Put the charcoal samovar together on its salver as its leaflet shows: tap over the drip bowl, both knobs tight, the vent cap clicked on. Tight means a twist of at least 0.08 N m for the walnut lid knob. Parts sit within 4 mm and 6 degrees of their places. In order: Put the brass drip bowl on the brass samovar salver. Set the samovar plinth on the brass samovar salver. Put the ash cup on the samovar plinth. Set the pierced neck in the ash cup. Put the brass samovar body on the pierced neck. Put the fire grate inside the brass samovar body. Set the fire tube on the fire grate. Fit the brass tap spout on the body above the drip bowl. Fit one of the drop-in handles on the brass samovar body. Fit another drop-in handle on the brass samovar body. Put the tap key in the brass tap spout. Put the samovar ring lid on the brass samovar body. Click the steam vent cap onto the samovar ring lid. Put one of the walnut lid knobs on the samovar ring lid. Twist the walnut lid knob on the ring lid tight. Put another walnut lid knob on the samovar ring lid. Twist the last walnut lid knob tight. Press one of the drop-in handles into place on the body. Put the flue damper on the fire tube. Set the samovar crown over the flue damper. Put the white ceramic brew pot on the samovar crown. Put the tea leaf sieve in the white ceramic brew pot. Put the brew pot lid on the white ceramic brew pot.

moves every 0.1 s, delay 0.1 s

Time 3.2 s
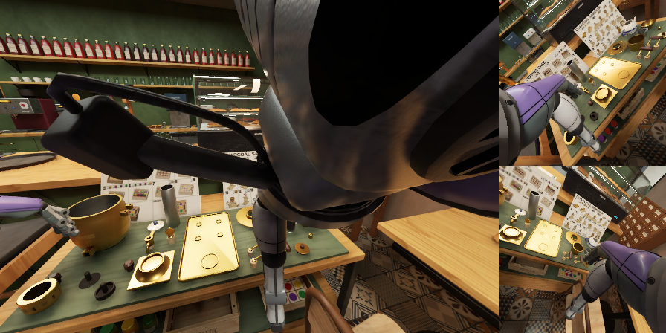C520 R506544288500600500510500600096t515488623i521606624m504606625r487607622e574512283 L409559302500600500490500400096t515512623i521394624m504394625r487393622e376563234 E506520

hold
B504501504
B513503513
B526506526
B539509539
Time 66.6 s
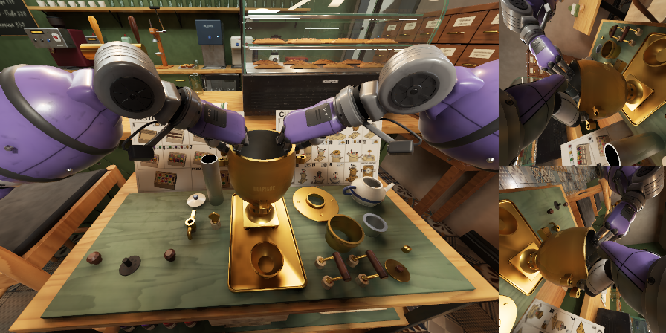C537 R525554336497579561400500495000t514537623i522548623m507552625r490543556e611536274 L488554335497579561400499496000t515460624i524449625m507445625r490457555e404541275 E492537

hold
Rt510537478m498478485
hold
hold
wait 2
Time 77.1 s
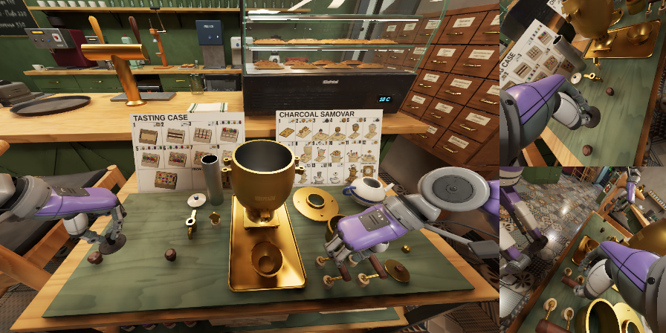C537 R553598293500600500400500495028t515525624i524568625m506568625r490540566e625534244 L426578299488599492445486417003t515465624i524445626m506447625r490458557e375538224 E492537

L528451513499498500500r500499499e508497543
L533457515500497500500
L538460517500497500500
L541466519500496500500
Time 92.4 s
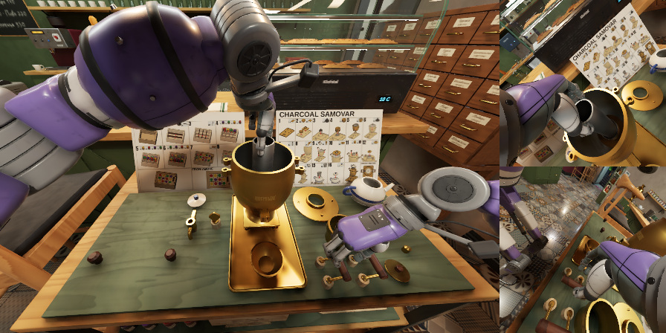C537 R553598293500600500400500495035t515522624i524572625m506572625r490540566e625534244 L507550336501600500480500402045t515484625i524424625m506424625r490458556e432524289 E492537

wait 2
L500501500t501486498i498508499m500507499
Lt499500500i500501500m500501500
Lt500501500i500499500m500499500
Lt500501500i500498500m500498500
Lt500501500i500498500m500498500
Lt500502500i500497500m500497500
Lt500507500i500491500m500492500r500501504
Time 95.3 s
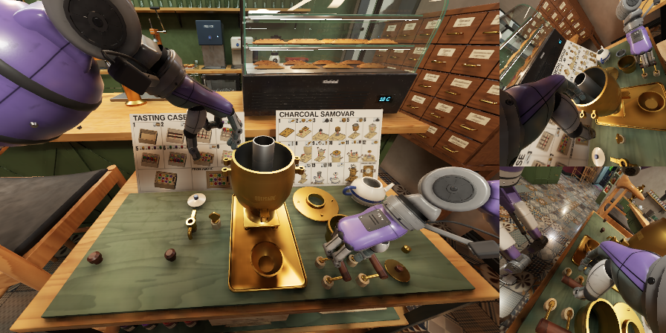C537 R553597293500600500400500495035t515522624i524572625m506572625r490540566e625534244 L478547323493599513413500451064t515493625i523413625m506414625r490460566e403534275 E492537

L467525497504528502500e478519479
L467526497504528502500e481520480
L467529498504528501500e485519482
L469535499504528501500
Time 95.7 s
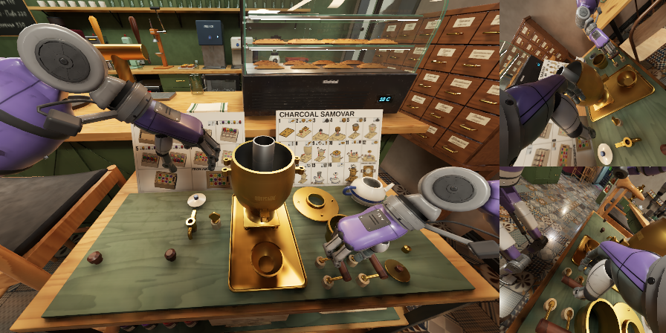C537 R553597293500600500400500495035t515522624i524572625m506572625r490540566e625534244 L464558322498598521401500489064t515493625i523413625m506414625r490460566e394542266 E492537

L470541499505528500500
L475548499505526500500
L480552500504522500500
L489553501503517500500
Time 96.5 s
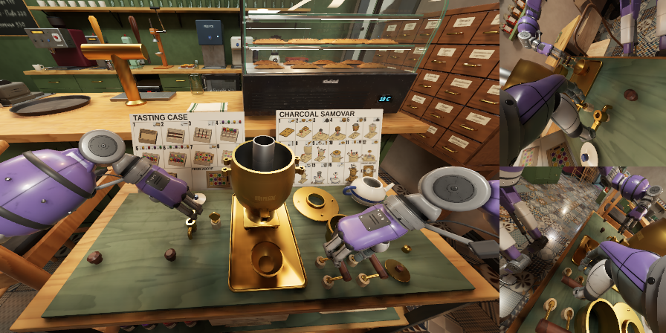C537 R553597293500600500400500495035t515522624i524572625m506572625r490540566e625534244 L454596323511596527407500537064t515493625i523413625m506414625r490460566e394560259 E492537

L502511500
hold
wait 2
L500500500500501500500
hold
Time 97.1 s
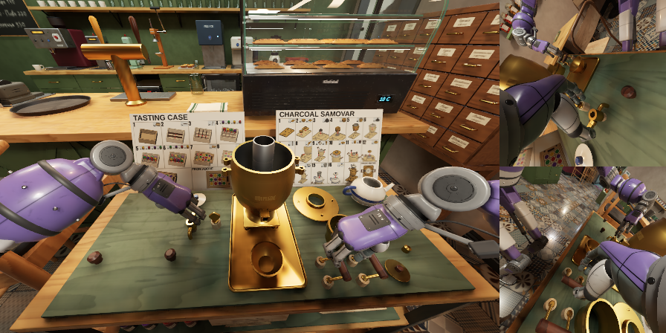C537 R553597293500600500400500495035t515522624i524572625m506572625r490540566e625534244 L455598323511596527407500536064t515493625i523413625m506414625r490460566e394561259 E492537

hold
L500508500t500498500i500503500m500503500
L500516501500499500500t500493500i500508500m500508500
L500520500t500494500
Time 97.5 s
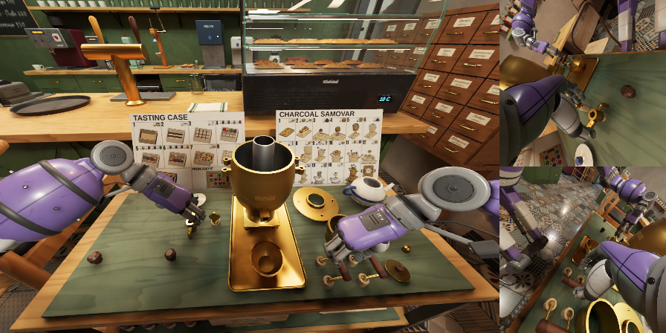C537 R553597293500600500400500495035t515522624i524572625m506572625r490540566e624534244 L455601323511596527407500537062t515492625i523415625m506415625r490460566e394562258 E492537

L500518500t500493500i500503500m500503500
L500511500t500500499i500501500m500502500
Lt500497500i500505500m500504500
Lt500496500
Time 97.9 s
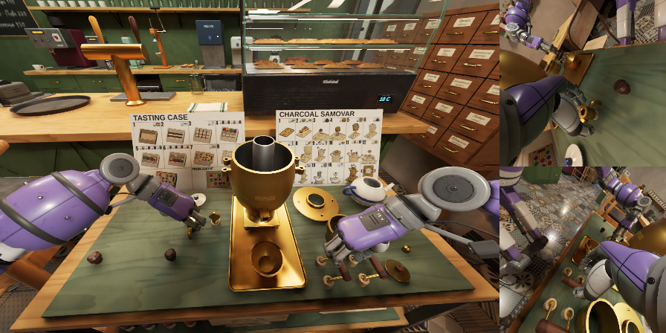C537 R553597293500600500400500495035t515522624i524572625m506572625r490540566e625534244 L455607323511596527407500536050t515486624i523421625m506421625r490460566e395564258 E492537

L500500500m500503500
Lt500493499i500503499m500504499
Lt501484497i500508499m500508498r500500498
Lt500501500i500499500m500499500r500500501
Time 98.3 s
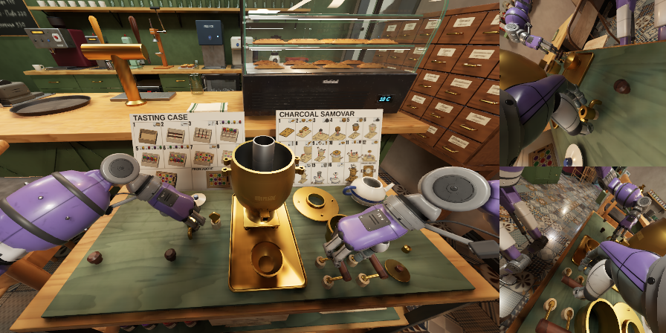C537 R553597293500600500400500495035t515522624i524572625m506572625r490540566e625534244 L455607323511596527407500536038t515479624i523427625m506427625r490460566e395564258 E492537

Lt500505501m500497501r500500501
Lt499503501i500501500m500501501
Lt500492500i500510500m500510500
Lt500488500i500511500m500512500
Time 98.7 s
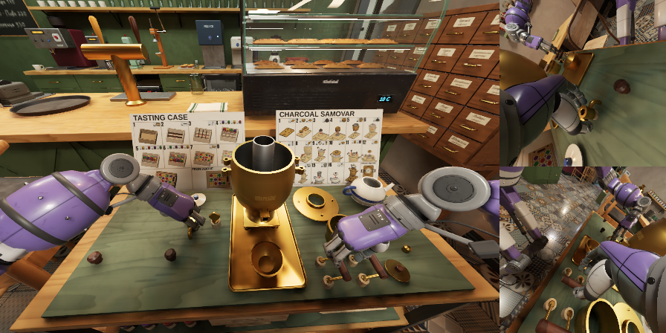C537 R553597293500600500400500495035t515522624i524572625m506572625r490540566e625534244 L455607323511596527407500536035t515478624i523428625m506428625r490460566e395564258 E492537

Lt500489500i500511500m500512500
Lt500501500i500499500m500500499
Lt500496498i499502499m500502498r500499499
Lt501489496i499504498m500504497r500500497
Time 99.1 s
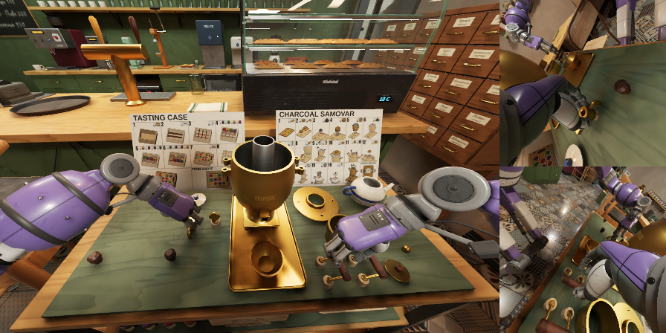C537 R553597293500600500400500495035t515522624i524572625m506572625r490540566e624534244 L455606323511596527407500536022t515472625i524435626m506435626r490460566e395564258 E492537

Lt501485496i499507498m500507497
Lt501487496i499508498r500500497
Lt501486496i499510497m499509497r500500497
Lr500500497
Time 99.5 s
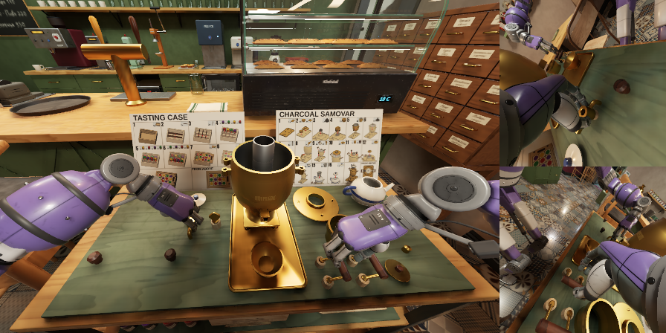C537 R553597293500600500400500495035t515522624i524572625m506572625r490540566e625534244 L455607323511596527407500536019t515469624i524435625m506435625r490460563e395564258 E492537

L500498500r500500497
L500495500r500499497
L500489500
L500483500
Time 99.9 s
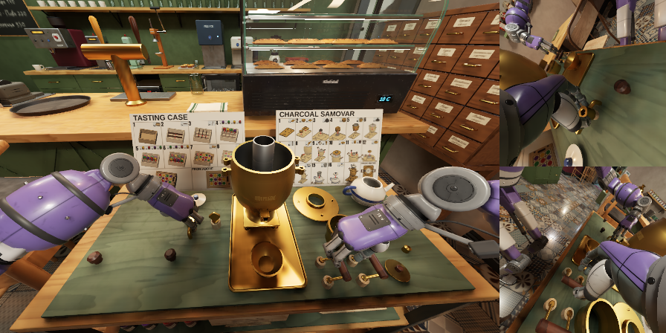C537 R553597293500600500400500495035t515522624i524572625m506572625r490540566e625534244 L455605323511596527407500536018t515469624i524436625m505436625r490459559e395564258 E492537

L500476500r500499498
L501473499
L508472495
L516473489r500499499
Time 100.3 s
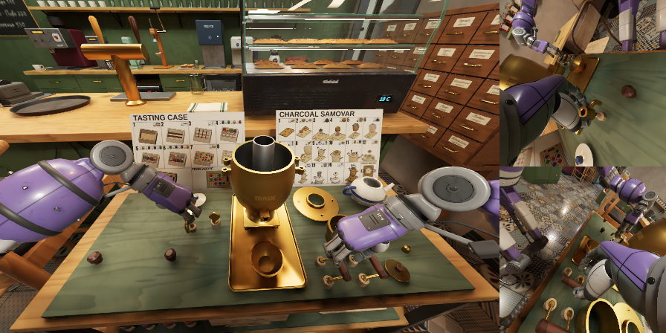C537 R553597293500600500400500495035t515522624i524572625m506572625r490540566e625534244 L455596323510596527407500536018t515469624i524436625m505436625r490458557e394560259 E492537

L529479481e500493504
L540487473500501500500e502497504
L545493470e506500507
L546493470
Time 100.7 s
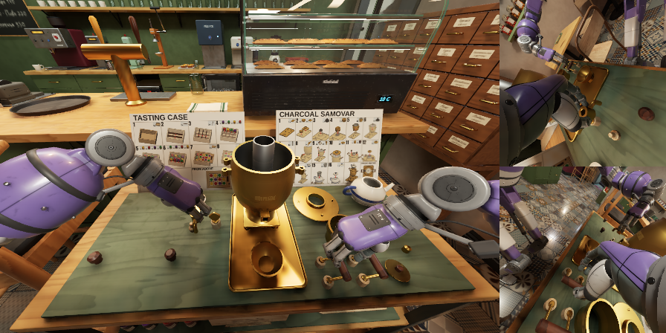C537 R553597293500600500400500495035t515522624i524572625m506572625r490540566e625534244 L468588314510596527407499537018t515469624i524436625m505436625r490457556e395559261 E492537

L546493470
L546493469499501499500
L545493469
L545493470
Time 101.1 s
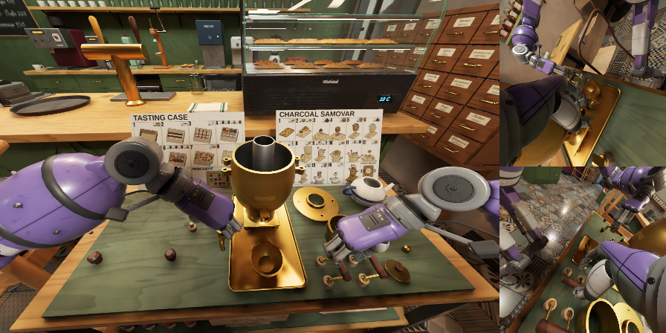C537 R553597293500600500400500495035t515522624i524572625m506572625r490540566e625534244 L487586301511596527407500537018t515469624i524436625m505436625r490457556e401560267 E492537

L546493472
L543493478499501500500
L532495494
L516497511
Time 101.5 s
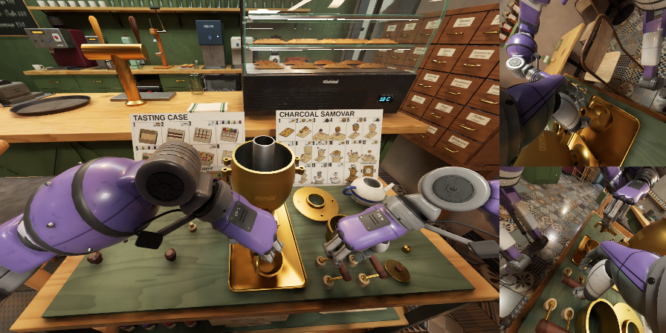C537 R553597293500600500400500495035t515522624i524572625m506572625r490540566e624534244 L505583291511596526408500538018t515469624i524436625m505436625r490457556e413561276 E492537

L505499513
L501499506
hold
hold
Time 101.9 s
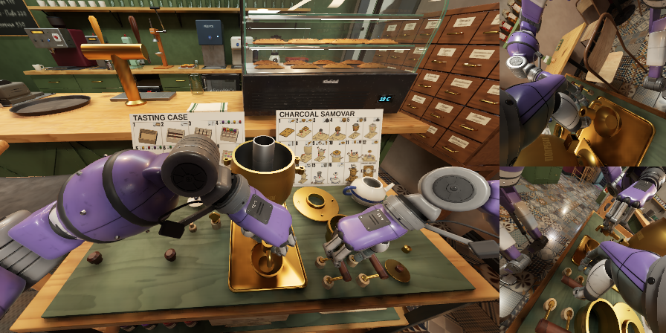C537 R553597293500600500400500494035t515522624i524572625m506572625r490540566e625534244 L508582295511596525408500538018t515469624i524436625m505436625r490457556e415561277 E492537

hold
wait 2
L500500503499500501500
L500499506499501502500
L500499508499501502500
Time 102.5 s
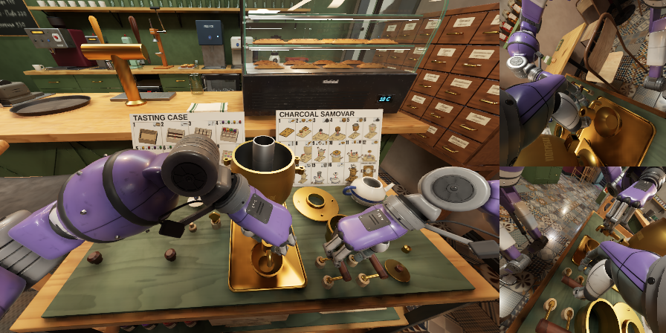C537 R553597293500600500400500495035t515522624i524572625m506572625r490540566e625534244 L508583296510596525408500538018t515469624i524436625m505436625r490457556e416560278 E492537

L500499507499501501500
L500500506
L500500506
L500500504
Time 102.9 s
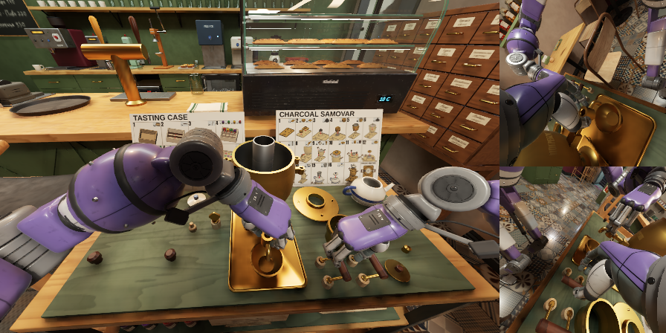C537 R553597293500600500400500495035t515522624i524572625m506572625r490540566e625534244 L508582298509597524408499540018t515469624i524436625m505436625r490457556e417560279 E492537

hold
hold
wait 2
L500500505
L500500510
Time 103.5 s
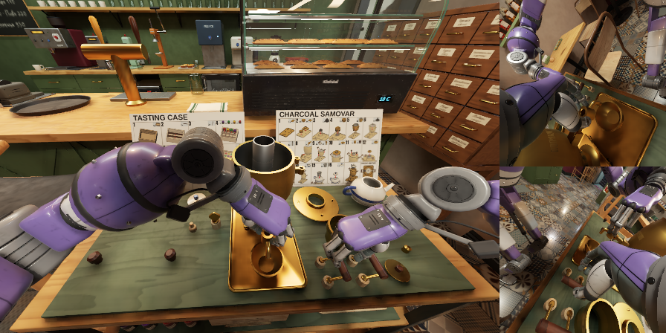C537 R553597293500600500400500495035t515522624i524572625m506572625r490540566e625534244 L508582299509597524408499540018t515469624i524436625m505436625r490457556e417560279 E492537

L500499512
L499499511
L500499507
hold
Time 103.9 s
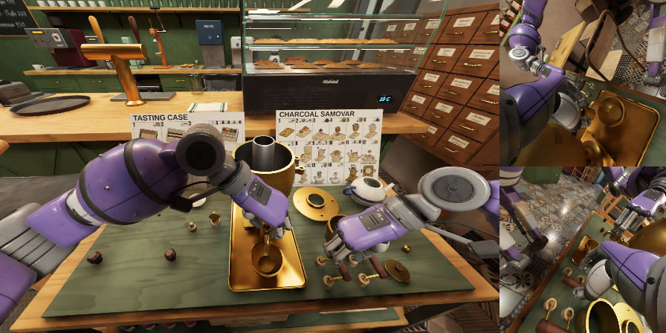C537 R553597293500600500400500495035t515522624i524572625m506572625r490540566e624534244 L508582304509597524408499540018t515469624i524436625m505436625r490457556e418559280 E492537

hold
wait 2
Lt500493498i499505499m501503499
Lt500501500i500501500m500501500
Li500499500m500499500
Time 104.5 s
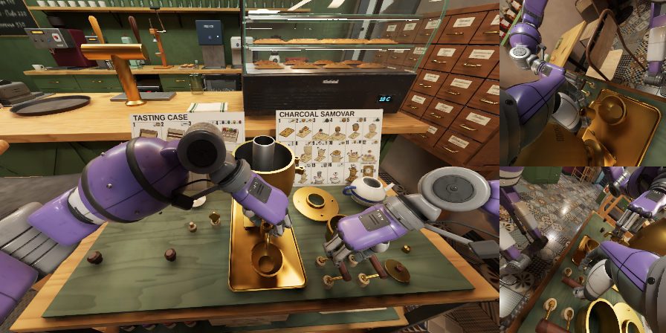C537 R553597293500600500400500495035t515522624i524572625m506572625r490540566e625534244 L508582304509597524408499540019t516470624i524435625m506436625r490457556e418559280 E492537

Lt500501500i500498500m499498500
Lt500501500i500498500m500498500
L499501500t500503500i500498500m500497500
Lt500507500i500493500m500493500r500501504
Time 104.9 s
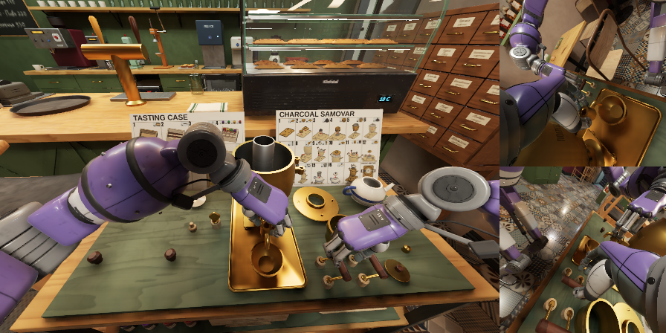C537 R553597293500600500400500495035t515522624i524572625m506572625r490540566e625534244 L508582304509597524408499540023t516472624i524433625m505434625r490457556e418559280 E492537

Li499494500m500494500r500502506
Li499496500m501496500r500503507
Lt499502500r500501505
R500505500 L501495500r500500504
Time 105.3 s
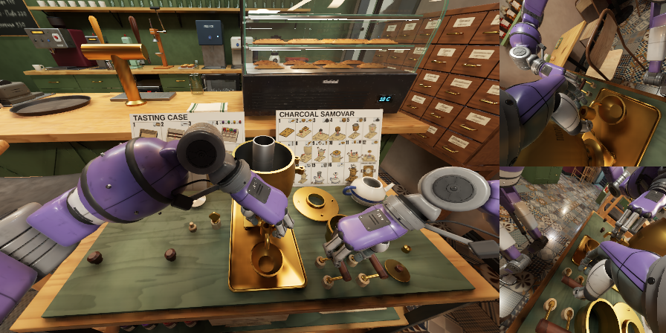C537 R553597293500600500400500495035t515522624i524572625m506572625r490540566e625534244 L508582304509597524408499540036t516478624i524427625m506428625r490460563e418559280 E492537

R500513500 L501487500e500490504
R500519500 L500482500
R500520500 L500481500r500500501
R500516499 L500485500
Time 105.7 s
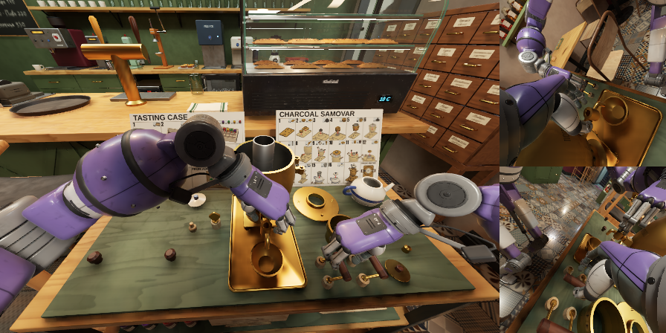C537 R553603293500600500400500494035t515522624i524572625m506572625r490540566e624536245 L508577304509597524408499540037t515479624i524427625m506428625r490459565e418555281 E492537

L500493500
hold
R500500500
hold
hold
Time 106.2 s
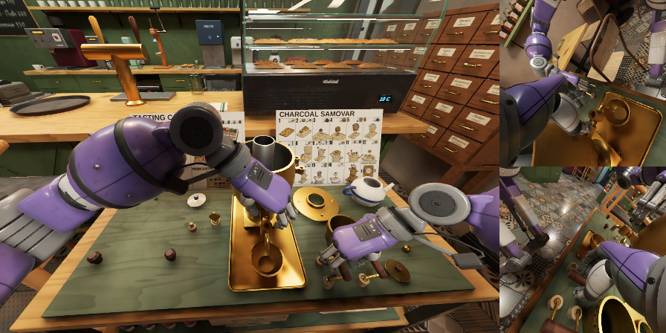C537 R553606293500600500400500495035t515522624i524572625m506572625r490540566e624536245 L508574304509597524408499540037t515479624i524427625m506428625r490460566e419554282 E492537

Rt500506500i500496500m500496500
hold
Ri500496500m500496500
Rt500505500i500496500m500496500
Rt500504500i500496500m500496500
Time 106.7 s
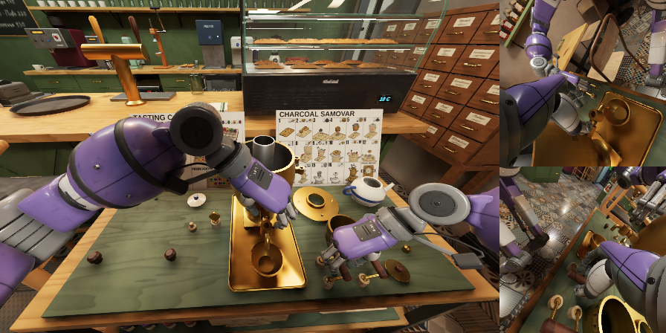C537 R553606293500600500400500495025t515528624i524568625m506568625r490540566e624536245 L508574304509597524408499540037t515479624i524427625m506428625r490460566e419554282 E492537

Rt500504500i500496500m500496500
Rt500504500i500496500m500496500
Rt500504500i500496500m500496500
Rt500499500i500496500m500496500
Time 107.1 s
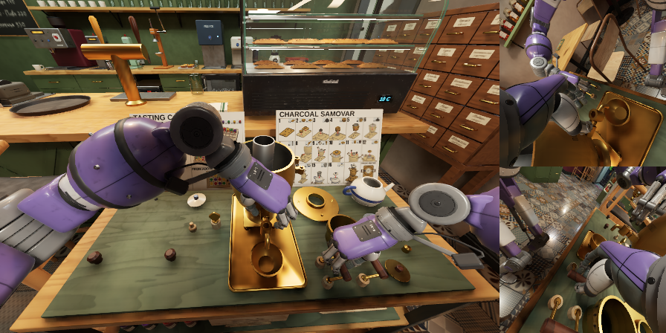C537 R553606293500600500400500495016t515532625i524563625m506563625r490540566e624536245 L508574304509597524408499540037t515479624i524427625m506428625r490460566e419554282 E492537

Rt500504499i499498500m500499500
Rt501515495i499495498m500495497r500500498
Rt502524491i498491496m500491495r500500497
Rt503526490i498489496m499489495 L500495496
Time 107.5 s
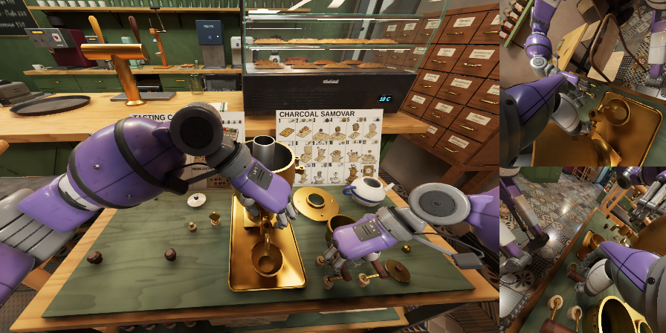C537 R553606293500600500400500494014t515533624i524562625m506562625r490540565e624536245 L508574304509597524408499540037t515479624i524427625m506428625r490460566e419554282 E492537

Rt503524491i498488496r500500497 L500487487
R500499500r500500497 L494481481499495500500
R500497500 L483478479498488500500
R500492500r500500497 L473485487497481500500
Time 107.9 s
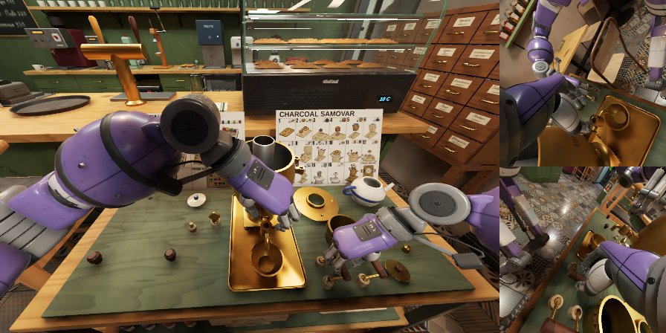C537 R554606293500600500400500494012t515534624i523562625m506562625r490540561e624536245 L506569299508597524406499535037t515479624i524427625m506428625r490460566e415551281 E492537

R499485500 L465497500497475500500
R499479500 L462508510496473499500
R500473501r500501498 L460511514496472499500
R499466501499501500500 L460512515496472498500
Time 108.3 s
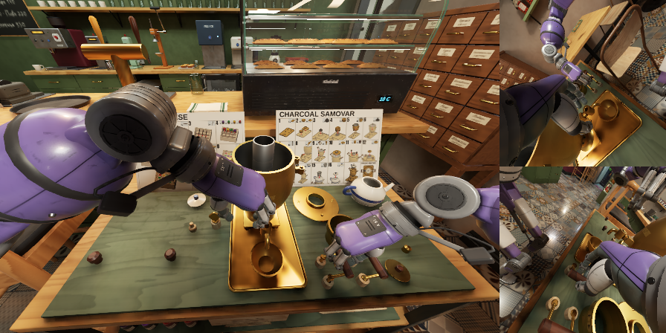C537 R553599293500600500400500495012t515534624i523562625m506562625r490540559e625534243 L492568299501598520400501501037t515479624i524427625m506428625r490460566e401551271 E492537

R498459501499502500500 L461512516497472498500
R496453502500505500500r500501499 L460512516497473498500e473499469
R493448504500508500500 L461512515497473498500
R488446506500513500500 L460512515498472498500
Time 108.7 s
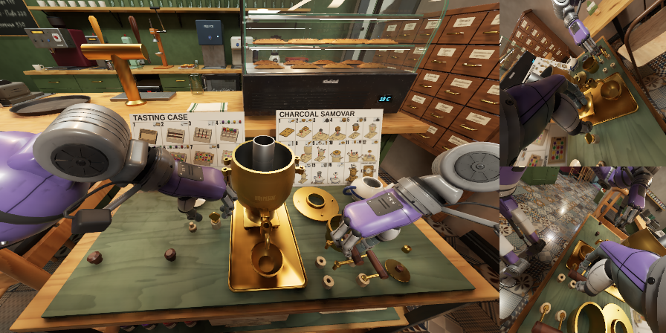C537 R552581294500600500400500500012t515534624i523562625m506562625r490542557e625531242 L475573305497599515408503462037t515479624i524427625m506428625r490460566e390551258 E492537

R484447509499518500500t502523491r500501499 L461512515498473498500
R480449511499524500500 L459512515498472497500
R476453513500527499500 L459513515499472497500
R474459513500529499500 L459513515499472497500
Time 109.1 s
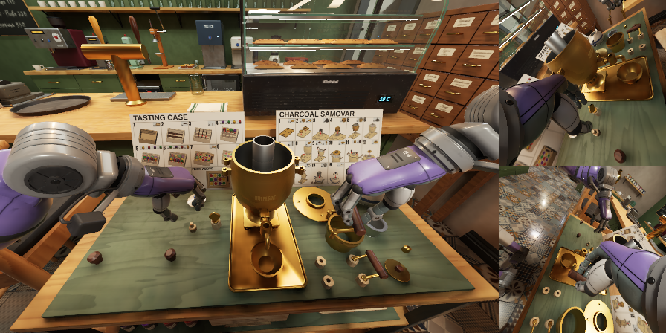C537 R545560297501600500404501527012t515534624i523562625m506562625r490543556e623533251 L458578311496599510430505429037t515479624i524427625m506428625r490460566e384552247 E492537

R474465514500530500500 L460512515499473497500
R475472514499530501500e483487538 L460512516500473497500
R474475514500530501500e479481539 L460512515501472497500
R474478513500530500500e474480539 L460512514501472496500
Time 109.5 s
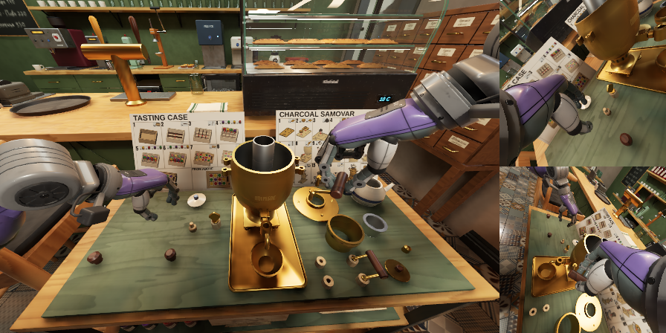C537 R535547303501600499423501564012t515534624i523562625m505562625r490543556e615530267 L442584317497600508463506407037t515479624i524427625m506428625r490460566e380552239 E492537

R473481513500530500500 L460513514501473496500
R474483514500530500500 L465510513501477497500
R474485514500530500500 L474507510501482498500
R475487513500529500500e460473530 L484505506501488499500
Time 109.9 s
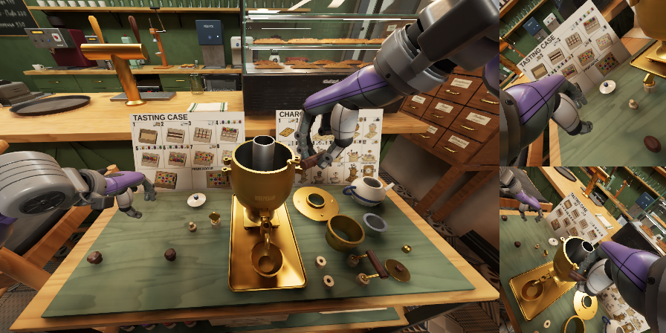C537 R524538309501600498456502590012t515534624i523562625m505562625r490543556e601521284 L427588323500600508498508400037t515479624i524427625m506428625r490460566e379552235 E492537

R474488513500529500500e460465522
R474489513500530500500e461458514
R475489513500530500500e459458509
R475489514500530500500e458461506
